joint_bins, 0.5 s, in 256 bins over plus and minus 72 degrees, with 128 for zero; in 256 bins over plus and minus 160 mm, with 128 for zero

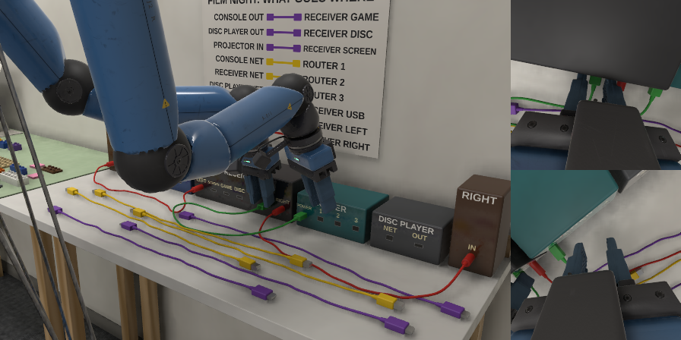R joints 0 4 100 -8 -86 26, 530 -244 89, 31 -14 -94, -44 -90 -1, 30. L joints -36 26 63 -11 -77 40, 555 -79 51, 28 2 -96, 4 -100 -1, 25. Torso joints 682. Base. Camera -264 -700 426, 75 59 -29, 62 -79 0

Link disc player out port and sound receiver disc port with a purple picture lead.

144 127 131 122 123 144 87 126 120 152 119 104 169 86 128 128 128 128
